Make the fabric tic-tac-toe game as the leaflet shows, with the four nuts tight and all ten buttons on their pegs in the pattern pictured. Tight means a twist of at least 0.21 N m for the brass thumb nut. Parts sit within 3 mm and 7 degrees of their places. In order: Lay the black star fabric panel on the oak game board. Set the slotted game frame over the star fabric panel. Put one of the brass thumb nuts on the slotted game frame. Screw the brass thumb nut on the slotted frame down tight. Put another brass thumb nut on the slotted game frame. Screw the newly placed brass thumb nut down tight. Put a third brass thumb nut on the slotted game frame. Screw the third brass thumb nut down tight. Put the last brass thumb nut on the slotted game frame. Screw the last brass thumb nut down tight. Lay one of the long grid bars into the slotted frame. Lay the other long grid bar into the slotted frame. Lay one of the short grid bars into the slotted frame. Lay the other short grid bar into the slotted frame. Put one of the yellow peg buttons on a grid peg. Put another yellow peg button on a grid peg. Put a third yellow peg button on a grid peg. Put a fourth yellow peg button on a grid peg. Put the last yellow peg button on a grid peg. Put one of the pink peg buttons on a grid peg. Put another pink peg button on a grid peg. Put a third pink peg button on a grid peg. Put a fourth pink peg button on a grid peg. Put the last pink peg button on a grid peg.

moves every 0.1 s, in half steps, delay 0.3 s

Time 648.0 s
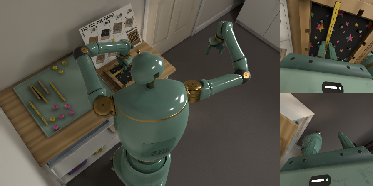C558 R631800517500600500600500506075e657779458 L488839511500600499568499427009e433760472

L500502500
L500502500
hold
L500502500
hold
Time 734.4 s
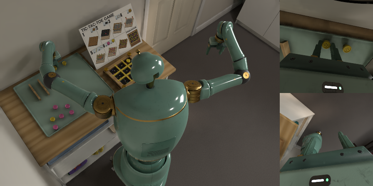C558 R631800517500600500600500506075e657779458 L371843510496600505579500562027e396778439

L500500498500500500494
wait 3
L500490500
L500480498
L502474496e499482494
L503470494e499480492
L507460493500502500500
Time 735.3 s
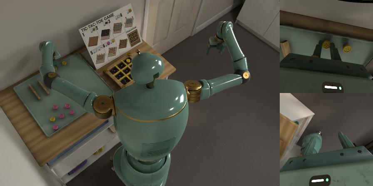C558 R631800517500600500600500506075e657779458 L371843510496600505579500562026e396777439

L513452489500506500500
L530454485500512500500
L548462482500516500500
L570476474500520500500
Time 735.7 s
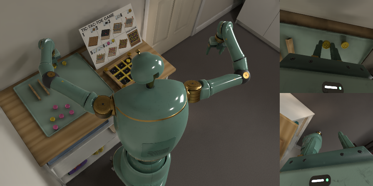C558 R631800517500600500600500506075e657779458 L371836509496600505579500561026e395774438

L584490470498524498500
L595496467498526498500
L597498465498528498500
L597496463498528498500
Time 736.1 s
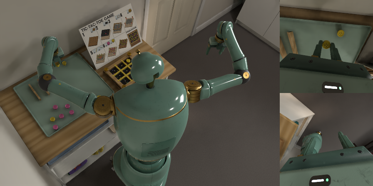C558 R631800517500600500600500506075e657779458 L381828506495600507585501552026e393770430

L597496461498526498500e496492481
L597498463500526498500e499490488
L597498465500528498500
L596496469498528498500
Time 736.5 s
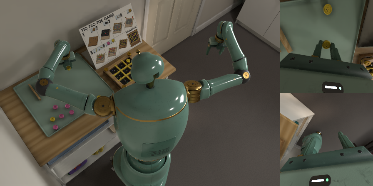C558 R631800517500600500600500506075e657779458 L401828499497600507594500535026e390770424

L598496471498528500500
L600494475498530500500
L599494479500532498500
L600496490500530498500
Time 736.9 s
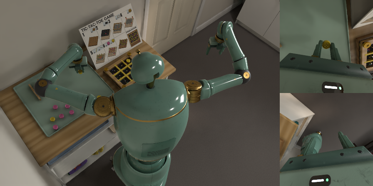C558 R631800517500600500600500506075e657779458 L421827492499600507599500516026e391768423

L602498504500526498500
L602500524498522498500
L596502539500518498500e554476587
L583502546500516498500e555482579
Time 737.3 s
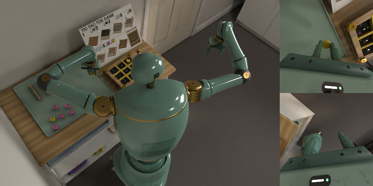C558 R631800517500600500600500506075e657779458 L441826488500600507600501494026e394765430

L569500546502514498500
L555500543500512498500
L544502537500510500500
L531506528502506500500
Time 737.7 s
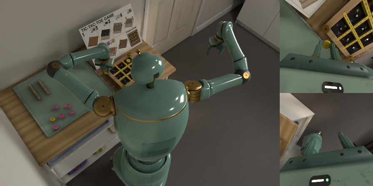C558 R632800517500600500600500506075e657779458 L461826495501600506598500480026e404761448

L518510516502504498500
L509514507
L504516502
L502518500
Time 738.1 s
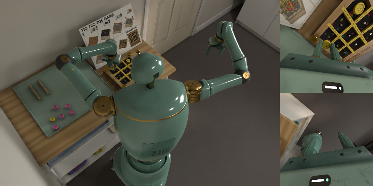C558 R632800517500600500600500506075e657779458 L470827503501600506596500473026e412761457

L500518500
L500516500
L500514498
L502508498
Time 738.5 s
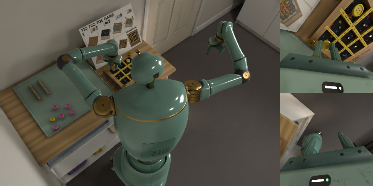C558 R631800517500600500600500506075e657779458 L472831504502600507596500473026e413763459

hold
L500498500
hold
hold
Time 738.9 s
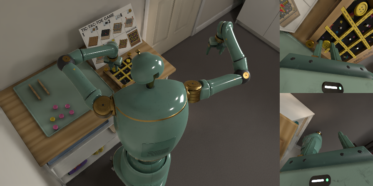C558 R631800517500600500600500506075e657779458 L472834504502600507596500473026e413765459

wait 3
L502500502
hold
L504500502
hold
L500500500
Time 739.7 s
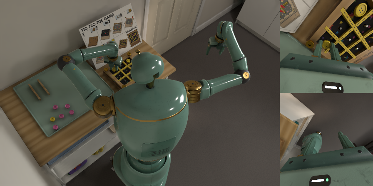C558 R631800517500600500600500506075e657779458 L472834505502600507596500473026e413765459

L498502500
L498504500
L500504498
L502502498
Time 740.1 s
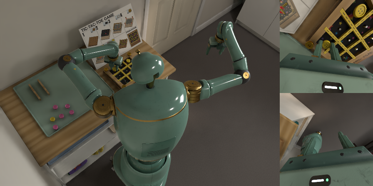C558 R631800517500600500600500506075e657779458 L472834505502600507596500473026e413765460

L502502498
L500504500
hold
L500504500
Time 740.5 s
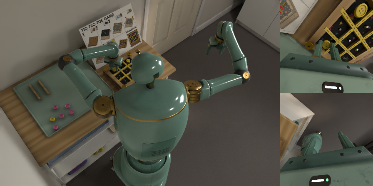C558 R631800517500600500600500506075e657779458 L472835505502600507596500473026e413765460

L500504500
L498504500
L498504500
hold
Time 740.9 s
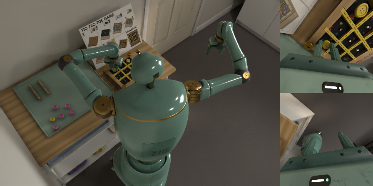C558 R631800517500600500600500506075e657779458 L472836505502600507596500473026e413766460

L500504502
hold
L498502500
hold
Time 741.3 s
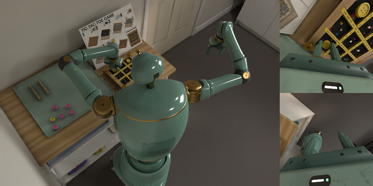C558 R632800517500600500600500506075e657779458 L472837505503600506596499473026e413767460

hold
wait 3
L500500502500500502515
L500500502500500502510
L500500500
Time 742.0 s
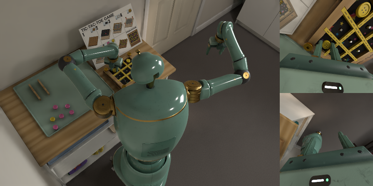C558 R632800517500600500600500506075e657779458 L472837505503600506596499473026e413767460

hold
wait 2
L500490500
L500480500
L500470498502498500500
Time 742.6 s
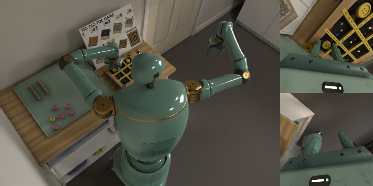C558 R631800517500600500600500506075e657779458 L472837505502600506596500473036e414767461

L498466496500496500500
L485466492500490500500
L469470488500482500505
L444480481500478500500
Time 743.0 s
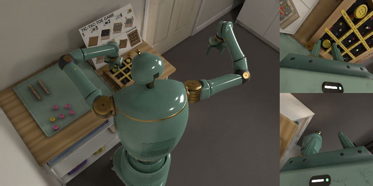C558 R631800517500600500600500506075e657779458 L472834505502600507596500473036e414765460

L424490475500476500500
L411496465500472500500
L406494463500470500500
L401494466498470500500
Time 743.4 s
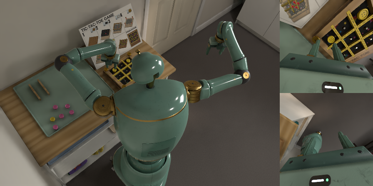C558 R632800517500600500600500506075e657779458 L466828503501600507599500484041e409761454

L400496478498470502500
L398502492500468502500
L401504504500468502500
L402504515500470500500
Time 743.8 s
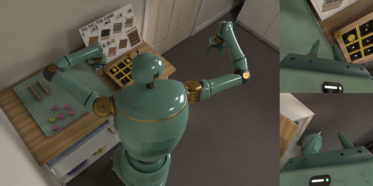C558 R631800517500600500600500506075e657779458 L446827496500600507600499505041e398762439

L403504523500474502500
L407504533500474502500
L412506544500474502500
L415510554500476502500
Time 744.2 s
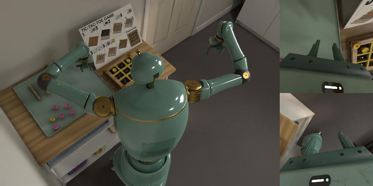C558 R631800517500600500600500506075e657779458 L425827496499600507596499527041e393766428

L417510559500478502500
L423508557502478500500
L429506554502480502500e523502547
L438508545502482502500e523502545
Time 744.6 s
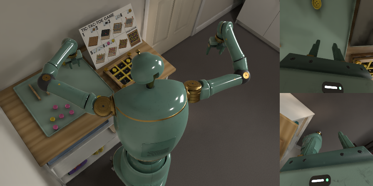C558 R631800517500600500600500506075e657779458 L406829505497600506590500545041e393768431

L449512538502484502500
L464522528502490502500
L477530522502496502500
L488534515502498500500
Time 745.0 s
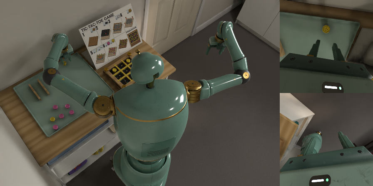C558 R631800517500600500600500506075e657779458 L391831516497600505582500557041e397769441

L495532509
L498526504
L500522500
L502518500
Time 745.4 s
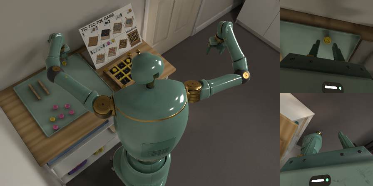C558 R631800517500600500600500506075e657779458 L385837520496600505579500562041e400773447

L502514500
L500506500
hold
hold
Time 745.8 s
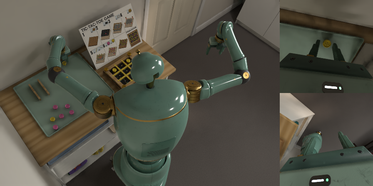C558 R631800517500600500600500506075e657779458 L385842521496600505579500562041e401776447

hold
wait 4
L500498500500498500494
hold
L500498498500500502494
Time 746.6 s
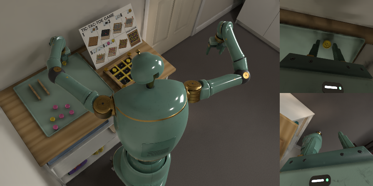C558 R631800517500600500600500506075e657779458 L385843521496600506579500562041e401776448

hold
L500500498500500500494
L500500500
L500500500500500500494
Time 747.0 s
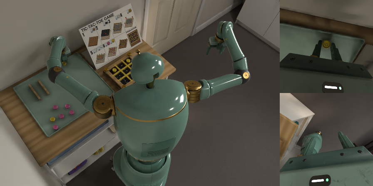C558 R631800517500600500600500506075e657779458 L385843521495600505578501562029e401776448

hold
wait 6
L500492500
L502484500
L502474500
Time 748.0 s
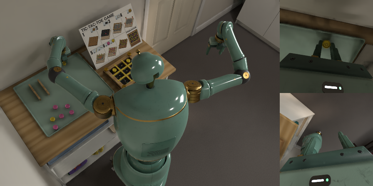C558 R631800517500600500600500506075e657779458 L385843521495600505578500562026e401776448

L504468498
L507458495500502500500
L511450489500504500500
L527452479500506498500
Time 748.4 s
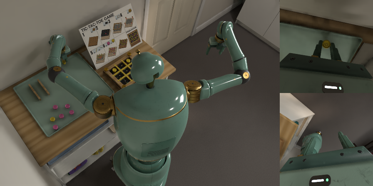C558 R631800517500600500600500506075e657779458 L385839521495600506578500562026e401775448

L544462469500508498500
L561478457498512500500e481476455
L575492448498514500500e481480454
L583496443498514498500
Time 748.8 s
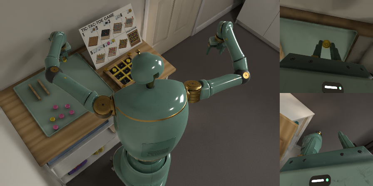C558 R631800517500600500600500506075e657779458 L389830518496600506580500559026e399770444

L585494444498514498500
L587496444498514498500
L589498446498514500500
L587498446498514500500
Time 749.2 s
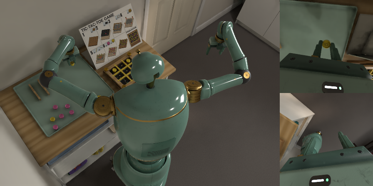C558 R631800517500600500600500506075e657778458 L405827508496600507586500551026e395766434

L583496445500516498500
L581498443500516498500
L583500441498514498500
L591502446498516500500
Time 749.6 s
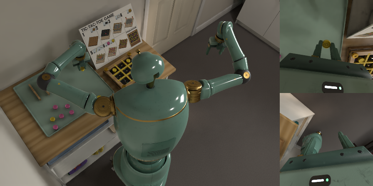C558 R631800517500600500600500506075e657778458 L423827497496600507591501542026e393765429

L594502453498516500500
L597500465498516498500e525472541
L597498477500516498500
L599498496500514500500
